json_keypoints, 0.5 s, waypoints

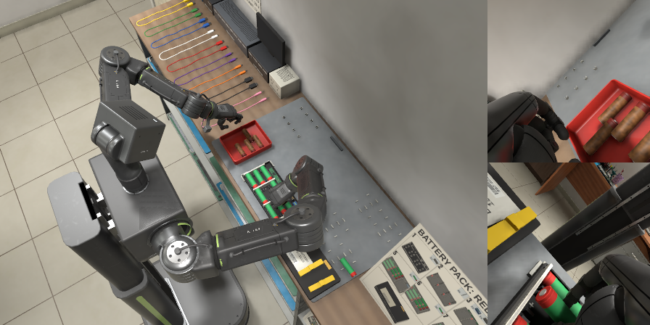R 429 -68 41, 0 15 -99, -100 -2 0, 6, tips 12 26 105, 13 53 105, 6 37 55, -8 35 49, -18 34 45. L 430 272 101, 10 -1 -99, -99 10 -10, 13, tips 14 -21 90, 14 -57 92, 5 -36 62, -9 -34 55, -18 -32 50. Base. Camera 103 -617 1370, 19 49 -85, 88 -47 -7
{"right": {"points": [429.7, -86.0, 159.5, 442.6, -68.1, 40.8, 416.2, -68.5, 40.8], "thumb": [12.2, 25.8, 104.6], "index": [13.3, 52.6, 105.4], "middle": [5.8, 37.1, 55.0], "ring": [-8.3, 34.8, 49.4], "little": [-18.5, 33.8, 45.1]}, "left": {"points": [417.5, 273.4, 220.3, 413.7, 273.3, 99.3, 446.1, 270.2, 102.7], "thumb": [14.1, -21.4, 90.1], "index": [14.3, -57.2, 91.5], "middle": [5.3, -36.2, 62.1], "ring": [-8.6, -34.1, 55.3], "little": [-18.2, -32.3, 50.3]}, "base": [0.0, 0.0, 0.000]}

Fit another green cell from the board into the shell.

{"right": {"points": [428.9, -104.0, 146.0, 439.2, -71.7, 30.4, 419.3, -72.0, 30.3], "thumb": [13.3, 31.5, 103.3], "index": [14.0, 47.0, 104.0], "middle": [5.8, 37.1, 55.2], "little": [-18.3, 33.8, 45.2]}, "left": {"points": [417.5, 273.0, 220.4, 413.9, 273.0, 99.4, 446.0, 269.9, 102.8], "thumb": [14.2, -21.6, 90.2], "index": [14.4, -57.0, 91.5], "middle": [5.3, -36.2, 61.8], "little": [-17.9, -32.3, 50.5]}, "base": [0.0, -0.1, 0.000]}
